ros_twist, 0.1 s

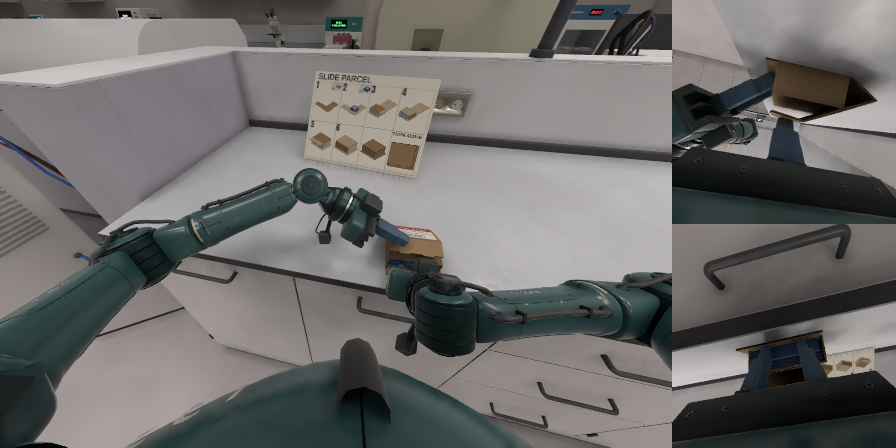R 395 -127 918, 76 -10 -64, 13 99 0, 36. L 432 -99 976, -12 -88 -46, 99 -14 0, 0. Base. Camera 111 7 1302, 73 6 -68, 8 -100 0

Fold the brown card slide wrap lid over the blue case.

right_twist: {linear: {x: 0.000, y: 0.000, z: 0.000}, angular: {x: 0.00, y: 0.00, z: 0.00}}
right_gripper: {position: 0.036}
left_twist: {linear: {x: 0.008, y: 0.001, z: 0.011}, angular: {x: 0.00, y: 0.00, z: 0.00}}
left_gripper: {position: 0.000}
cmd_vel: {linear: {x: 0.000, y: 0.000}, angular: {z: 0.00}}
